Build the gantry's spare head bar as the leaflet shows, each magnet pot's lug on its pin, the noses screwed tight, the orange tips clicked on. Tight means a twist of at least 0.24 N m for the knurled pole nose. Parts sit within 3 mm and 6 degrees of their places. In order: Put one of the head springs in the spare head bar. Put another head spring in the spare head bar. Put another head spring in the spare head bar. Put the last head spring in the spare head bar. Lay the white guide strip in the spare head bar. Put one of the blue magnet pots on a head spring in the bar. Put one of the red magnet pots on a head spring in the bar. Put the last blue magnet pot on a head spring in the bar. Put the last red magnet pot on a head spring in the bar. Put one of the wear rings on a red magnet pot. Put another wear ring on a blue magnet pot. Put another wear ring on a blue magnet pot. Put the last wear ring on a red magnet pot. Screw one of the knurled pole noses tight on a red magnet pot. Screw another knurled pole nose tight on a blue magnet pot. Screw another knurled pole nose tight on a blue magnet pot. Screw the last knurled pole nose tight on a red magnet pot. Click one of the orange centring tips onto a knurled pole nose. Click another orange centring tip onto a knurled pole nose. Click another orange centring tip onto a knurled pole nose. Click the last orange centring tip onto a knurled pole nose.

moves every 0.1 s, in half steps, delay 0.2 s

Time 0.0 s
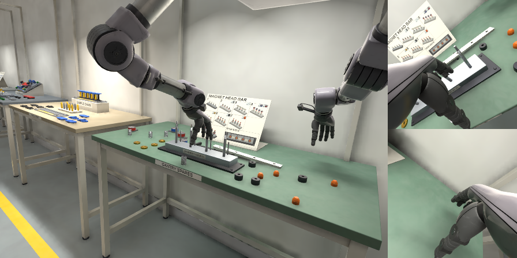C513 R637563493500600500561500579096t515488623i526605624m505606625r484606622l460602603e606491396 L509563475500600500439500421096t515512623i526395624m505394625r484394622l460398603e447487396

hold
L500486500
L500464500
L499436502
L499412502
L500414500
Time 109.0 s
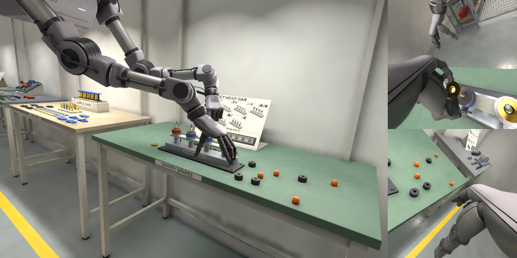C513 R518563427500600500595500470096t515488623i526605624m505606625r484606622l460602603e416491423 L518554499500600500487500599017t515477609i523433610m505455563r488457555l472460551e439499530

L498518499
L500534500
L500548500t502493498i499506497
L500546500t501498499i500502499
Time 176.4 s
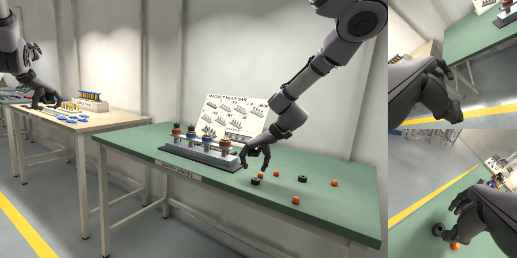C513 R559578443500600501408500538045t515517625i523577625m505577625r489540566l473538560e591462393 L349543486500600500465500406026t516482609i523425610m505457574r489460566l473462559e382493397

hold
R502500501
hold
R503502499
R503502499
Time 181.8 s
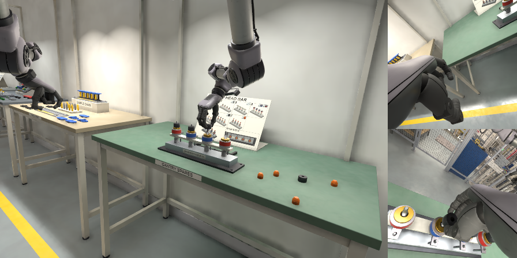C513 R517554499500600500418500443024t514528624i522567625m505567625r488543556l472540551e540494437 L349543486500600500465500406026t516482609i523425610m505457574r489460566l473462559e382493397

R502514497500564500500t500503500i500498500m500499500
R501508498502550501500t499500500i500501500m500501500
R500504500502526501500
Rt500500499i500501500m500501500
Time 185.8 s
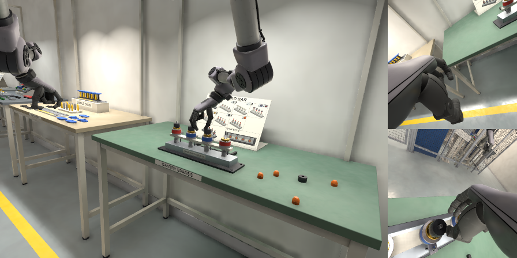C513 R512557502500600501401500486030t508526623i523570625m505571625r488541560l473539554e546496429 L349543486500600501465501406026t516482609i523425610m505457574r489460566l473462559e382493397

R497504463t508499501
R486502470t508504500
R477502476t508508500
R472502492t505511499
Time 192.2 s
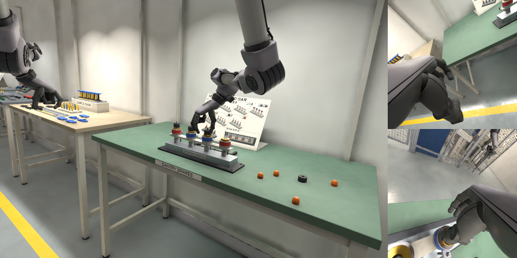C513 R511558493500600500401500486037t518519625i523571625m505571625r489540565l473538559e550498421 L349543486500600500465500406026t516482609i523425610m505457574r489460566l473462559e382493397

R540500534t497500500r500500501l500500501
R524504536t498498500
R508506526
R500504512
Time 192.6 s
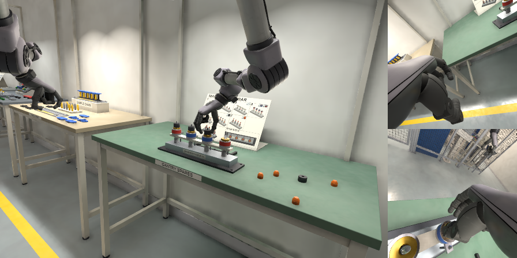C513 R517558496500600500401500486032t516524624i523571625m505571625r489540566l473538559e551495425 L349543486500600501465501406026t516482609i523425610m505457574r489460566l473462559e382493397

hold
hold
hold
Rt500503500i500498500m500497500
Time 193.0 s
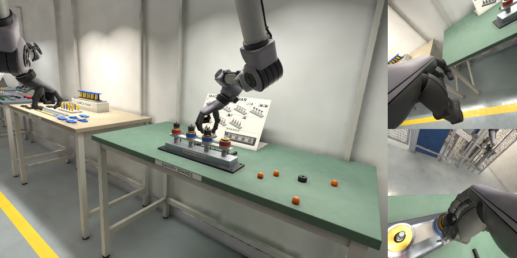C513 R517559498500600500401500486034t515522624i523571625m505572625r489540566l473538559e550495427 L349543486500600500465500406026t516482609i523425610m505457574r489460566l473462559e382493397

Rt500504500i499494500m500495500
Rt500504500i499492500m500495500
Rt499504500i500496500m500495500
Rt500499500i500502500m500495500
Rt500506499i500496499m500497499
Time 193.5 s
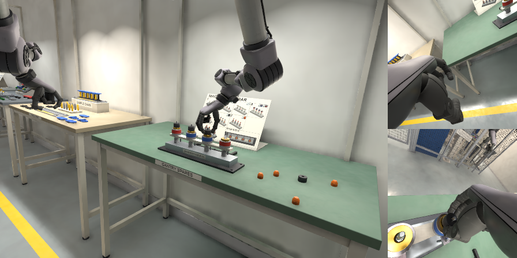C513 R517559498500600500401500486027t515525625i522567626m505566626r489540566l473538559e549495427 L349543486500600500465500406026t516482609i523425610m505457574r489460566l473462559e382493397

Rt502519494i499489497m500492496r500500498l500500498
Rt502522494i499488497m500491496r500500497
R502500501500516500500t502524493i499488497m500489496l500500497
R504500500500542500500t503524492i499487496m500489495r500500497
R506500499500572500500r500500497l500500498
R506500499501598498500t503525491i499485496m500487495l500500498
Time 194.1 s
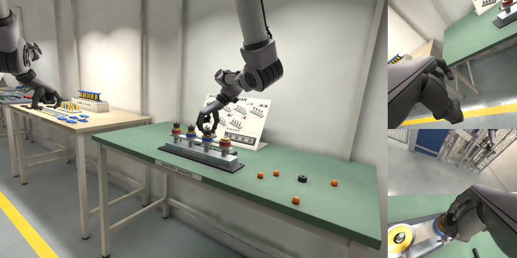C513 R517559498500600500400500494024t515527624i522566625m505566625r489540563l473538557e552495424 L349543486500600500465500406026t516482609i523425610m505457574r489460566l473462559e382493397

R502500497501612498500t504528490i499483495m500485494r500500497l500500498
R500500496503616499500t504530488i498480494m500483493l500500498
R500500496502606501500t504532487i498479493m500482492r500501497l500501498
R500500496502588501500l500501498
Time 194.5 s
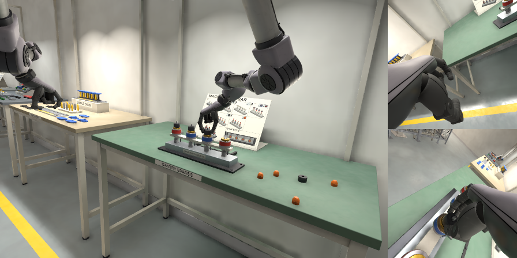C513 R517559498501600499419501559023t515528624i522567626m505566625r489540559l473538554e557498407 L349543486500600500465500406026t516482609i523425610m505457574r489460566l473462559e382493397

R500500496501556498500r500501498l500501498
R502500497499528497500
R502500497
Rt507531487i498481493r500502499l500501499
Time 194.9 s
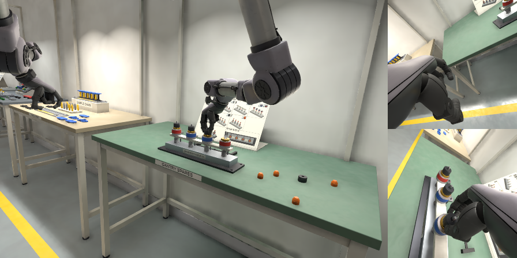C513 R517559498499600500460500592023t513529624i522567626m505567625r488541557l473539552e549503398 L349543486500600500465500406026t516482609i523425610m505457574r489460566l473462559e382493397

hold
R502500497500516500500
R502500497500542500500
R500500496498570499500
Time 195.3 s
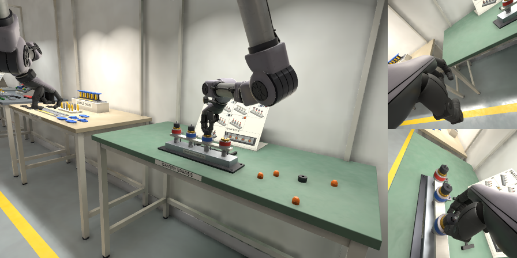C513 R517559498500600500462500593023t514529624i522567626m505566625r488543556l472540551e548503398 L349543486500600501465500406026t516482609i523425610m505457574r489460566l473462559e382493397

R498500496497596498500
R498500496499602497500
R498500496499588497500t509531487i498480493
R499500497499556497500
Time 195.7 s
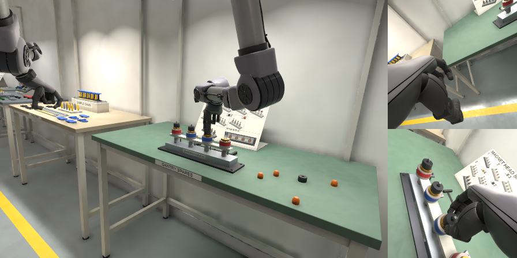C513 R516559498499600500514501599023t512529624i522567625m505567625r488543556l472540551e531509395 L349543486500600501465501406026t516482609i523425610m505457574r489460566l473462559e382493397

R502500497499528497500
Rm500479491
R504500493
hold
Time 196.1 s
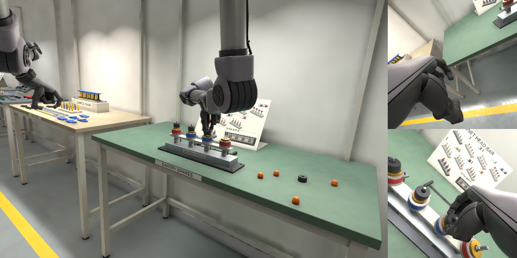C513 R516559499499600501545499589022t513529623i522565625m505568626r488543556l472540551e524510396 L348543486500600501465500406026t516482609i523425610m505457574r489460566l473462559e382493397

R504500493498508499500
R504500493498520499500
R503500495498528499500
R504500493498530499500t510530488i499483494
R504500493497524498500
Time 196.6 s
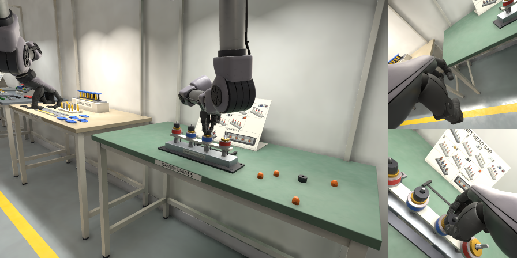C513 R516559499499600501552499586022t513530623i522564625m505568626r488543556l472540551e522510398 L348543486500600501465501406026t516482609i523425610m505457574r489460566l473462559e382493397

hold
hold
R505500492498504499500t510529488i499485494
hold
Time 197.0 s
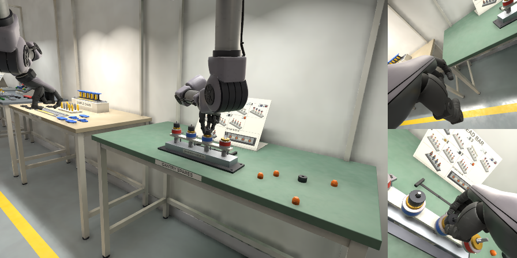C513 R516559499500600500561500579022t514529624i522564625m505568626r488543556l472540551e519510399 L349542486500600501465501406026t516482609i523425610m505457574r489460566l473462559e382493397

R505500492498514499500
R504500490498534499500
R503500492498538499500
Rt510530488m500478490
